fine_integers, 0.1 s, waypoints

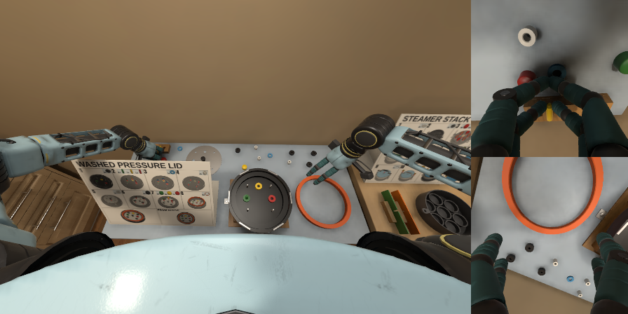R 363 -336 155, 0 0 -100, -48 88 0, 112, tips 19 -66 131, 19 66 131, -19 66 131, -19 -66 131. L 497 377 29, 24 -3 -97, 11 99 0, 0, tips 19 5 130, 19 -6 131, -19 -11 131, -19 11 131. Base. Head 0 60. Camera 120 0 679, 49 0 -87, 0 -100 0
36349,-33552,15453,-7766,30435,-29,11170,1857,-6590,13114,1857,6574,13119,-1857,6578,13118,-1857,-6581,13117,49720,37662,2894,1540,28950,-190,0,1858,519,13047,1857,-620,13076,-1857,-1069,13111,-1857,1056,13113,0,0,0,-6,10523

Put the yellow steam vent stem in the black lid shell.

36308,-33560,15464,-7766,30433,-27,11170,1857,-6583,13117,1857,6567,13123,-1857,6567,13123,-1857,-6567,13123,49663,37735,3554,1534,28922,-190,0,1858,-155,12666,1857,551,12487,-1857,201,12524,-1857,-226,12520,25,-54,1,20,10453
